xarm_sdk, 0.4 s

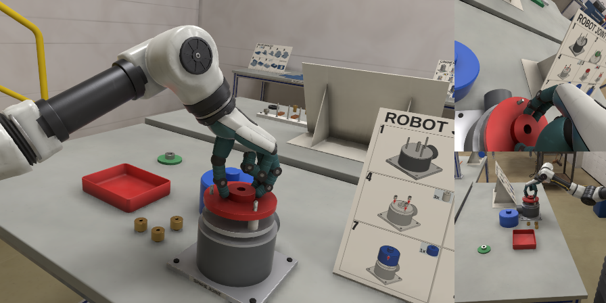R 519 -622 146, -1 0 -100, 84 -55 0, 39, tips 15 20 124, 24 74 125, 6 74 125, -10 43 56, -22 42 51. Base. Camera 79 -900 387, 77 54 -33, 60 -80 8
arm.set_servo_cartesian([518.7, -622.5, 145.5, -179.8, 0.2, 56.8])
arm.set_gripper_position(341)
arm.move_thumb(15.4, 20.3, 124.0)
arm.move_index(23.9, 74.1, 125.0)
arm.move_middle(6.1, 73.5, 124.9)
arm.move_ring(-10.4, 42.7, 56.2)
arm.move_little(-21.7, 42.3, 51.0)
base.move(0.0, 0.0, 0.0)

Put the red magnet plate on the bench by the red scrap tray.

arm.set_servo_cartesian([519.1, -622.1, 152.8, -179.8, 0.3, 56.7])
arm.set_gripper_position(211)
arm.move_thumb(17.1, 39.1, 119.4)
arm.move_index(22.5, 63.5, 123.1)
arm.move_middle(6.0, 64.4, 122.2)
arm.move_ring(-10.6, 42.9, 56.0)
arm.move_little(-21.2, 42.3, 50.9)
